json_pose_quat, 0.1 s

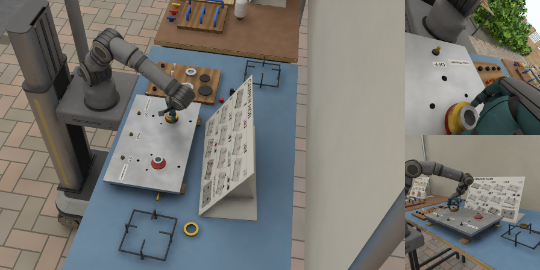R 390 -131 64, 0 0 -100, -49 87 0, 31, tips 15 10 105, 11 70 105, 5 37 60. Base. Camera 657 -1205 1229, -9 65 -76, 99 17 3
{"arm": {"position": [0.390, -0.131, 0.064], "rotation": [0.000, 0.256, -0.967, 0.001], "gripper": 0.031, "thumb": [0.015, 0.010, 0.105], "index": [0.011, 0.070, 0.105], "middle": [0.005, 0.037, 0.060]}, "base": [0.000, 0.000, 0.000]}

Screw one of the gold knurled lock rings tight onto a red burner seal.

{"arm": {"thumb": [0.000, 0.011, 0.105], "index": [0.026, 0.069, 0.105]}}
